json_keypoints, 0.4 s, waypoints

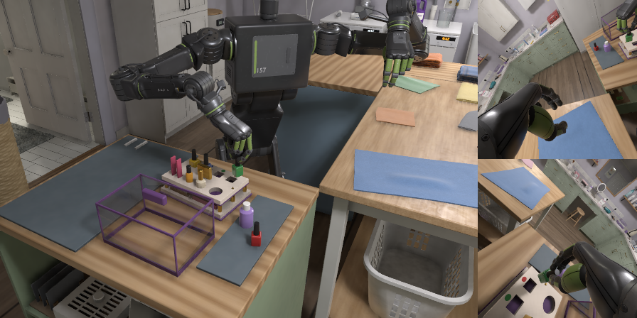R 449 -227 158, 1 0 -100, 61 79 0, 5, tips 15 35 124, 24 56 125, 7 56 126, -11 43 56, -22 42 51. L 400 249 325, 1 0 -100, -91 42 -1, 32, tips 15 -23 124, 24 -70 125, 7 -70 125, -10 -41 66, -21 -39 60. Base. Camera 1366 -479 698, -83 23 -50, 26 96 1
{"right": {"points": [447.6, -226.2, 278.2, 441.0, -236.7, 158.1, 456.5, -216.6, 158.2], "thumb": [15.3, 35.4, 124.3], "index": [24.0, 55.6, 124.7], "middle": [6.5, 56.0, 125.6], "ring": [-10.6, 42.8, 55.9], "little": [-22.3, 41.5, 50.8]}, "left": {"points": [398.9, 249.8, 444.9, 376.2, 260.5, 324.7, 423.4, 238.5, 325.1], "thumb": [15.3, -23.2, 123.9], "index": [24.1, -70.4, 125.2], "middle": [6.6, -70.4, 125.2], "ring": [-10.4, -40.6, 66.3], "little": [-21.5, -38.7, 60.0]}, "base": [0.0, 0.0, 0.000]}

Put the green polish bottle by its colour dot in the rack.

{"right": {"points": [400.3, -256.8, 272.0, 396.3, -266.5, 152.1, 404.2, -248.2, 152.0], "thumb": [15.3, 43.4, 122.3], "index": [23.1, 51.9, 123.3], "middle": [5.5, 50.0, 122.6], "ring": [-10.7, 43.0, 55.6], "little": [-22.0, 41.5, 50.8]}, "left": {"points": [398.9, 249.7, 444.5, 376.0, 260.4, 324.4, 423.4, 238.4, 324.7], "thumb": [15.4, -23.2, 123.8], "index": [24.0, -69.8, 125.1], "middle": [6.5, -69.6, 125.2], "ring": [-10.4, -40.7, 65.9], "little": [-21.3, -38.7, 60.0]}, "base": [-0.2, -0.1, 0.000]}
